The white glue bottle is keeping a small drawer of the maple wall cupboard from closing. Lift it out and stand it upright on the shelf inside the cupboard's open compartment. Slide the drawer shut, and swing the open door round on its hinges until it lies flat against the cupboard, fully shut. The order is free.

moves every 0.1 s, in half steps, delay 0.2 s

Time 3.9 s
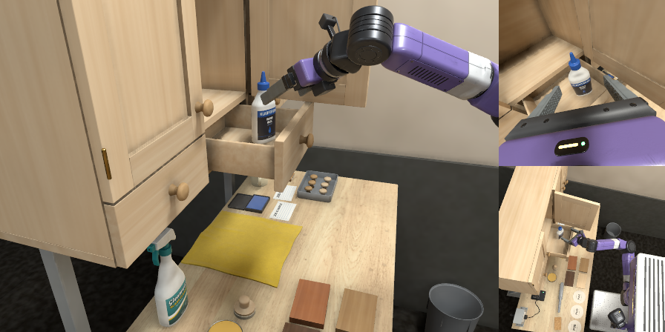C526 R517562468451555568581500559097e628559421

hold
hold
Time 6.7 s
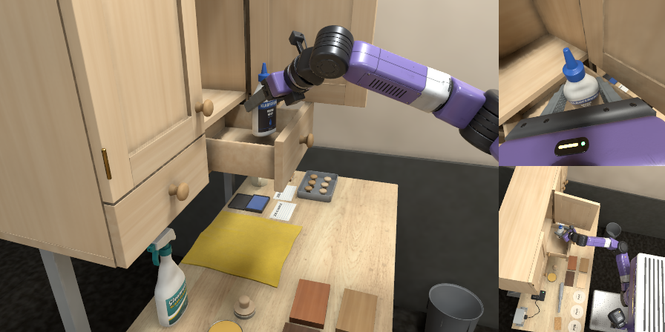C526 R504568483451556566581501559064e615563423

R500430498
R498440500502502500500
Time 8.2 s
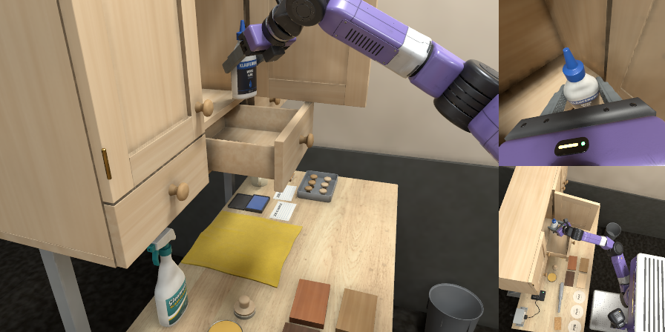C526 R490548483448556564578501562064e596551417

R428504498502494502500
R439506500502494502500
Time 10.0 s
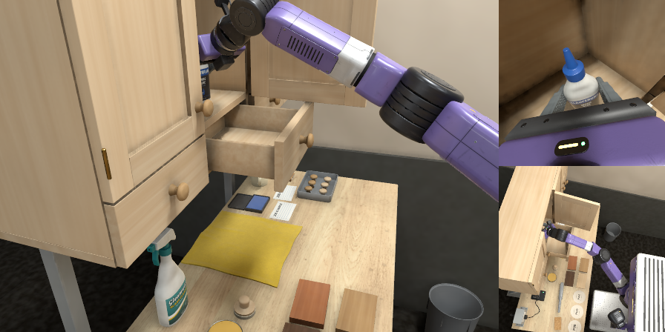C526 R463552484443556561573500568064e571551408

R502500500
hold
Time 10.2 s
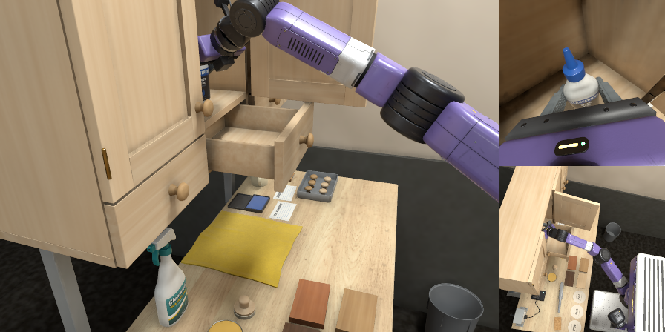C526 R463552484443555561573500568064e571551409

hold
hold
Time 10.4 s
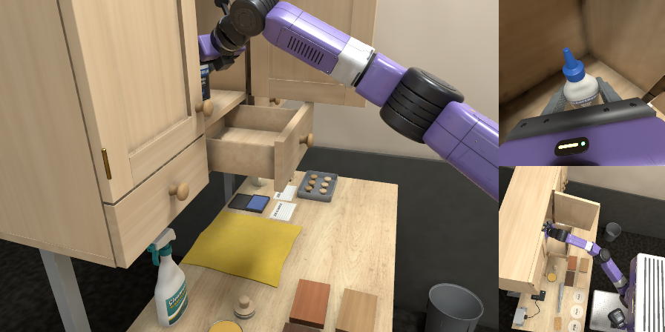C526 R463552484443556560573500568064e571551408

R502500498
hold
R502502498500500500532
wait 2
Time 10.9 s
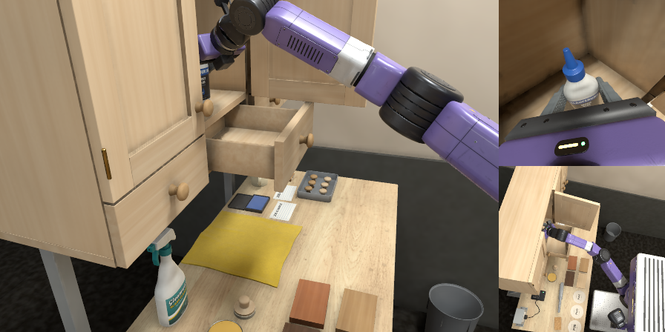C526 R463552484443556560573501568064e570551408

hold
hold
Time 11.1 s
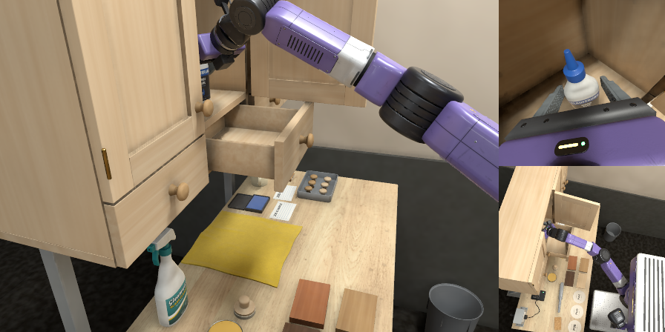C526 R463552484443556560573501568094e570551408

hold
R510502490
R529494472500498500500
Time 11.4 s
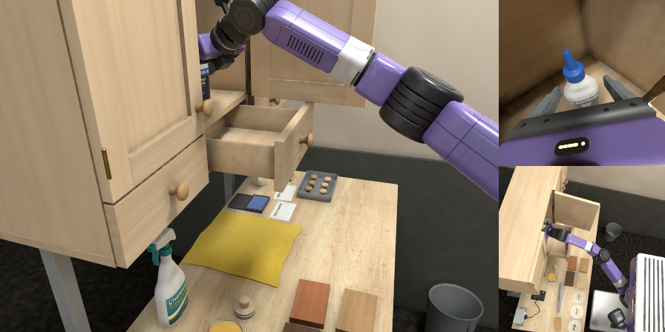C526 R463552484443556560573501568096e570551408

R550488453
R568486440500496500500
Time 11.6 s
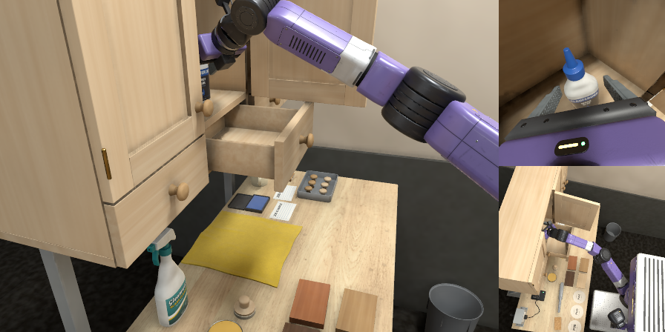C526 R465551482443556560573500568096e572551409

R579488433498492498500e600496533
R587492436498490498500e599494527
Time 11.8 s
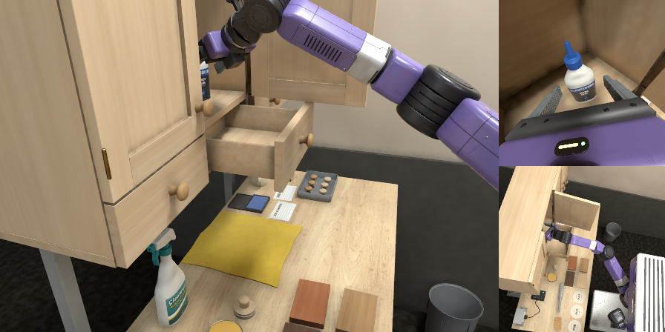C526 R471550476443556560573500569096e580551412

R590496439498488498484
R593506445495486497500
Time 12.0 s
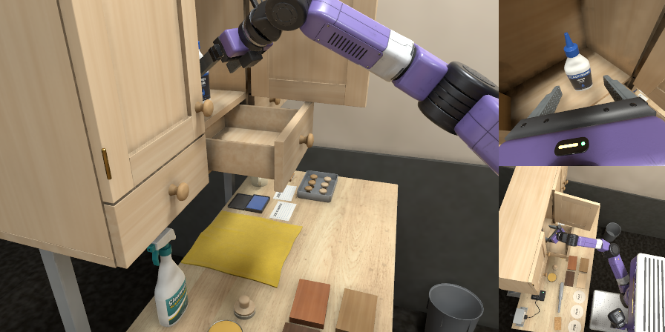C526 R480548469441556558570500571096e591551416

R594514451495484497461
R593522453497482496500e600528511
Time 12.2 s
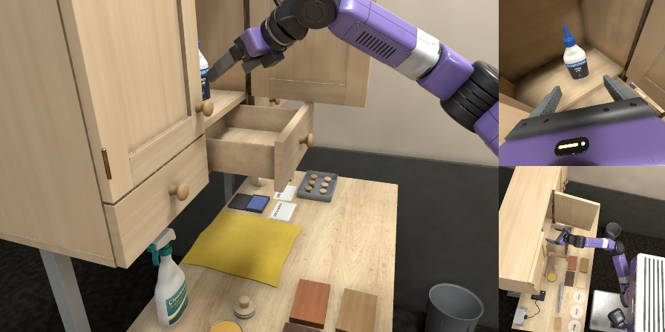C526 R489547463439556555567500574088e602552419

R593532455498482498472e601536506
R593538455498482498500e598548503
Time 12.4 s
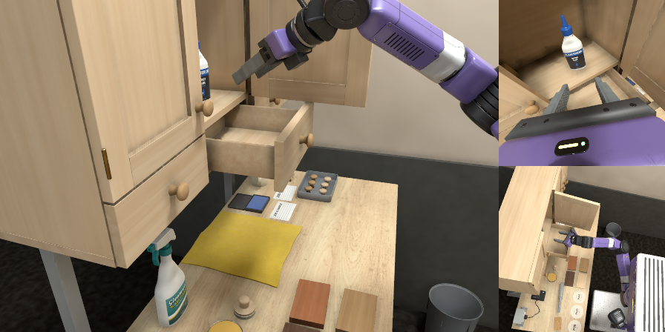C526 R499549457436557551563501578057e612554420

R587548454498480498470e589554499
R577558456498480498500
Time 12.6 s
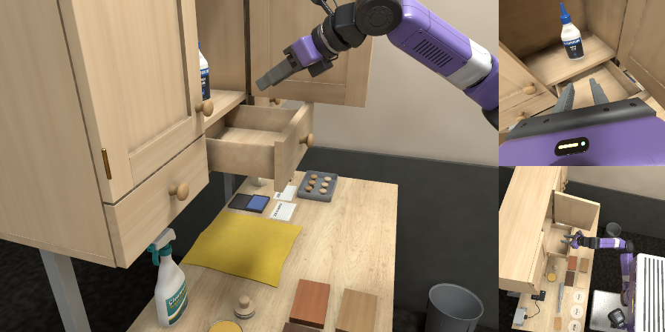C526 R510552452433558547558501582031e624558421

R568570462498482500490
R559584468500484502500
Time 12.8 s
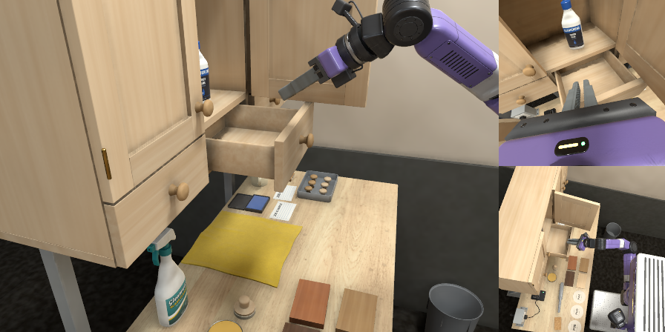C526 R519557447430558542552500586003e634564420

R547592472500488502500
R534596475500490502500e551590480
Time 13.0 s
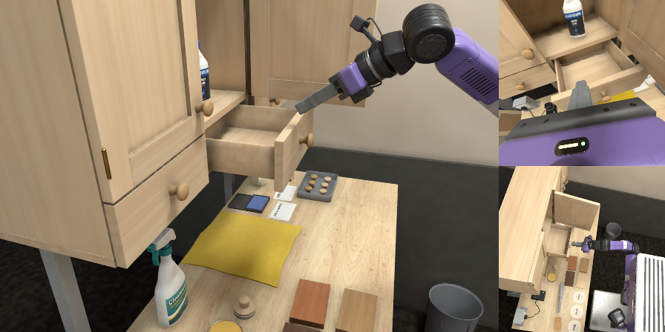C526 R526565444427558537546501589000e643573419

R515590483501492504500e535578479
R493576493501494504500
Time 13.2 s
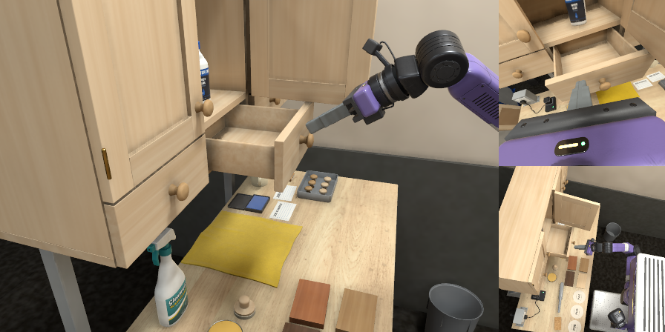C526 R530575441425557535543501590000e649583418

R476556501
R467532507
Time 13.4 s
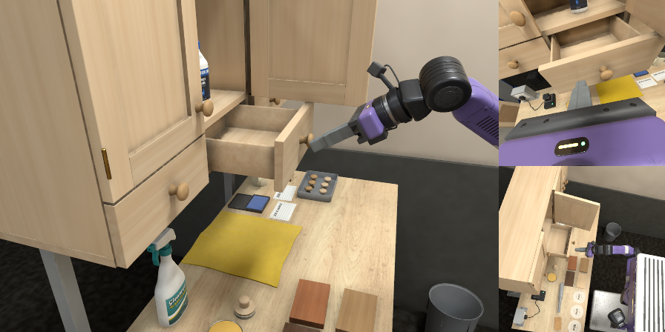C526 R531584440423555533540501592000e654592415

R467508511
R469502510500502500500
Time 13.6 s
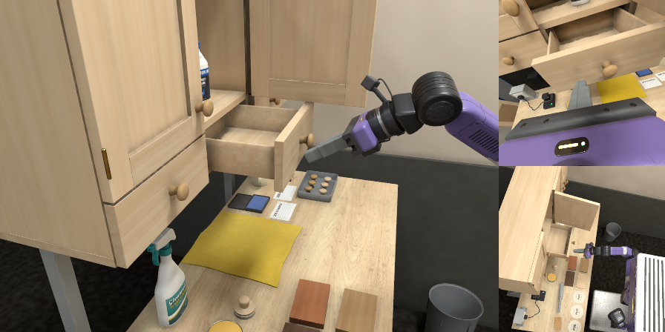C526 R528589440423555532539501592000e653598415

R469502510
R465502511502502500500
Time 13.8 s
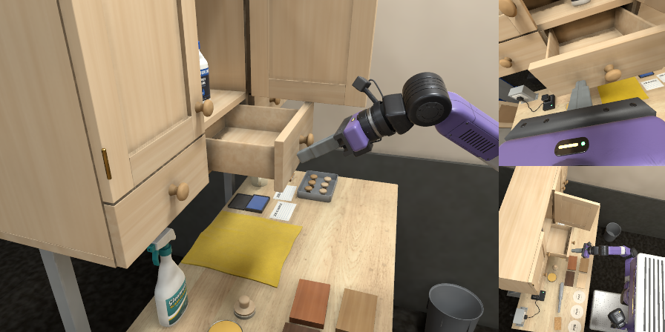C526 R523589442423555533540501592000e648597417

R454502515
R439504520502504500500
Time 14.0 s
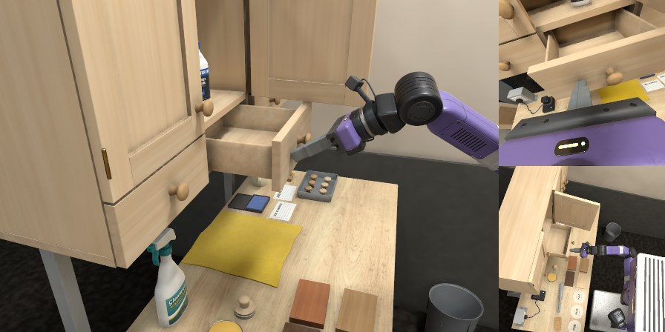C526 R521589443423555533540501592000e646597417

R429504524
R427504525500504500500
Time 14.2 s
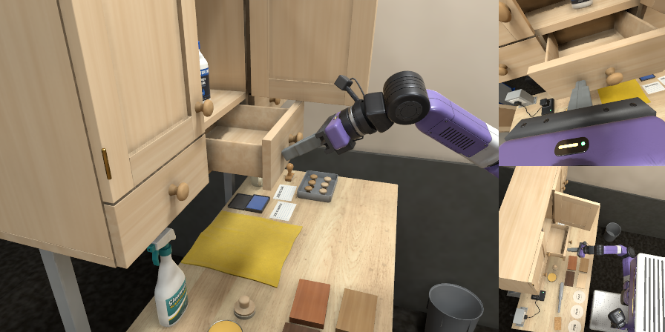C526 R516589445424555534541500591000e642596419

R431502522
R433504520502504500500e441480510
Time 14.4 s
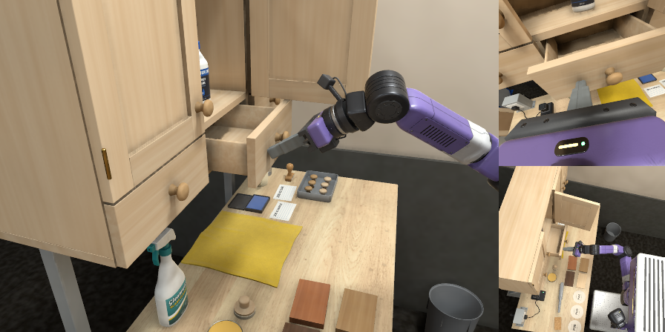C526 R508589448424555535542500591000e635594421

R434504519
R438504518502502500500
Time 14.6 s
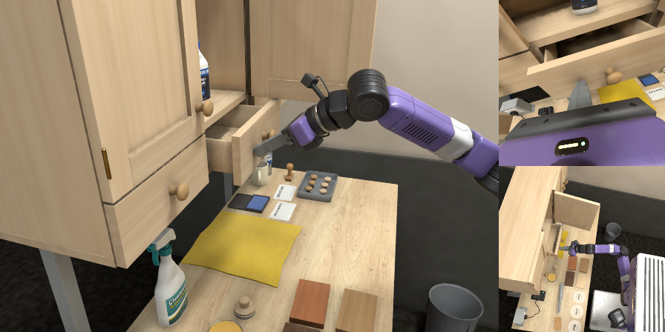C526 R500589450425556536543500590000e628592423

R448502516
R462502512500502502500
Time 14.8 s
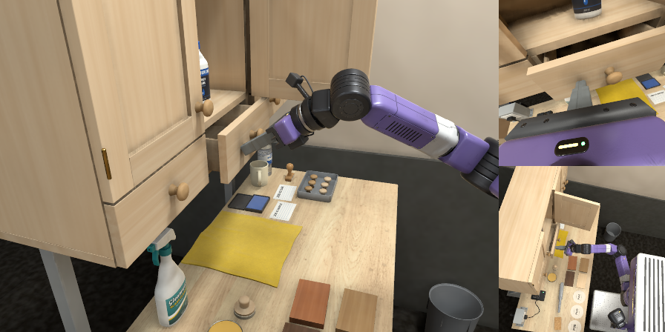C526 R493589453426555537544499590000e621590424

R475502507500502502500
hold
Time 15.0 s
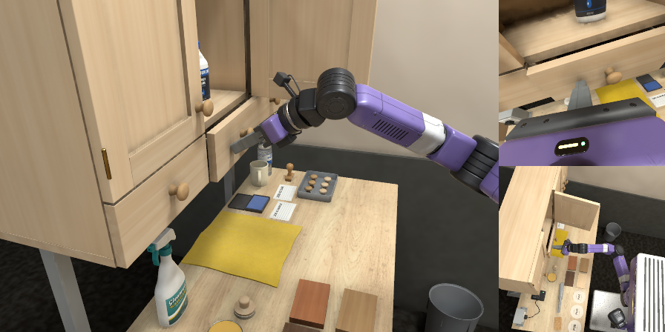C526 R488589455426556538545499589000e616588424

R498502498
hold
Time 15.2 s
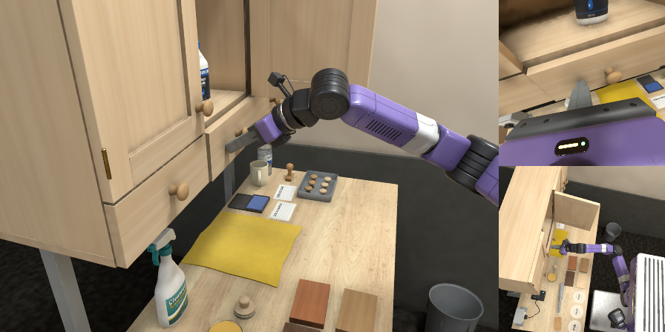C526 R486589456426555538546499589000e613588424

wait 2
R498502498
R496504499
R496504499
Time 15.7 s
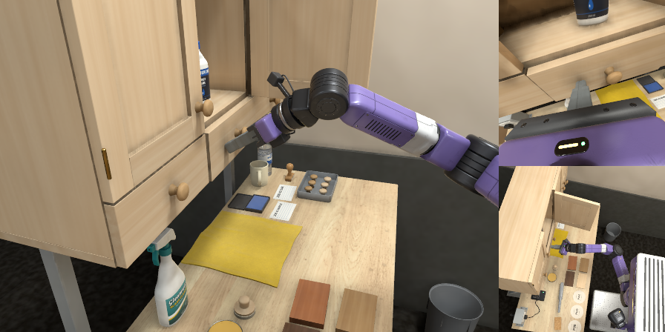C526 R486589456426555538546499589000e613588424

R496504499
R496504501
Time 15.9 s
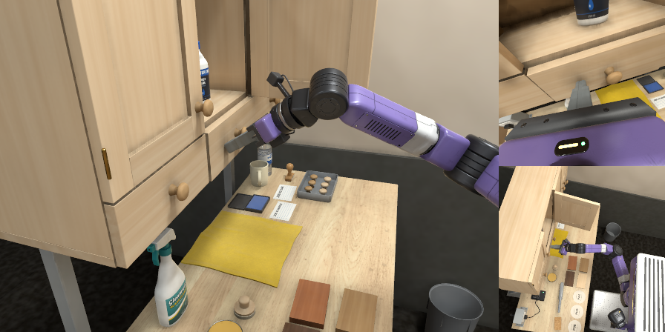C526 R485589456426555538546499589000e612588424

R496504501
R496502501
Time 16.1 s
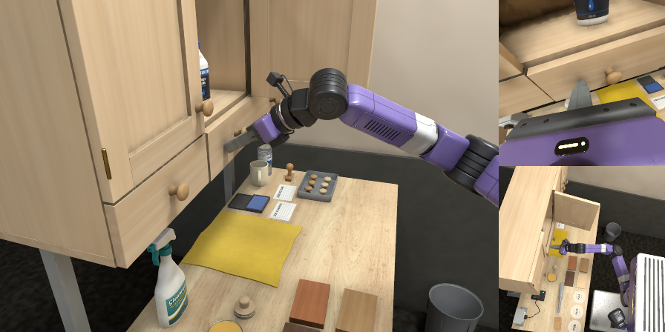C526 R485589456426555538546499589000e612588424

hold
R498502500
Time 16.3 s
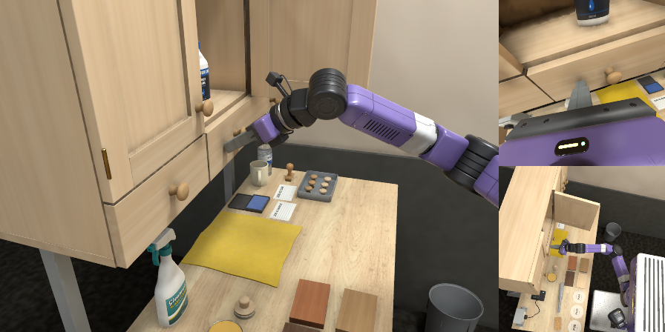C526 R485589456426555538545499589000e612588424

R496502501
hold
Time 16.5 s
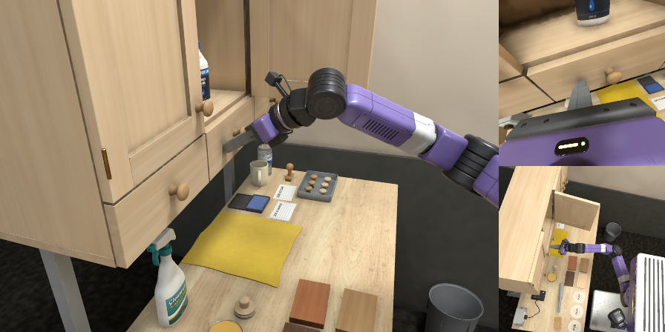C526 R484589456426555538545499589000e612588424

R500502498
hold
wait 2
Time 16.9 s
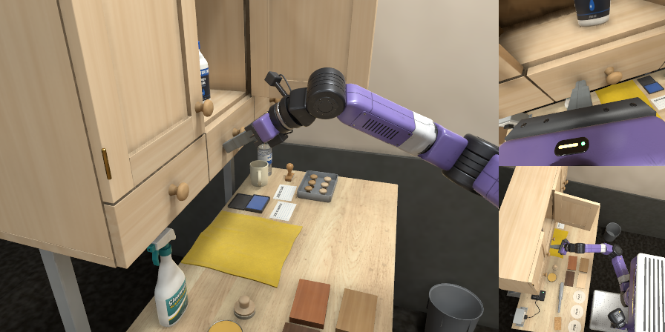C526 R484588456426555538545499589000e611588424

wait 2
R540506494500502500500
R580510490500504500500
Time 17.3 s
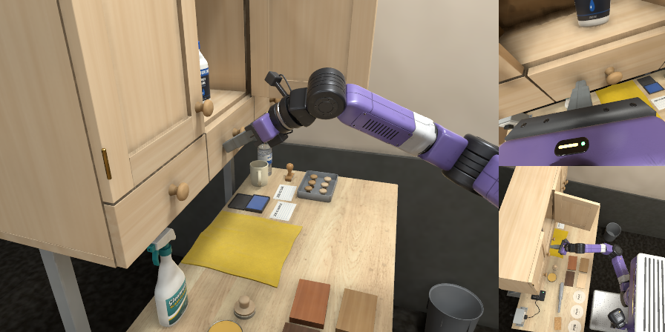C526 R484588456426555538545499589000e611588424

R610514499500508500500
R622518506498512498500
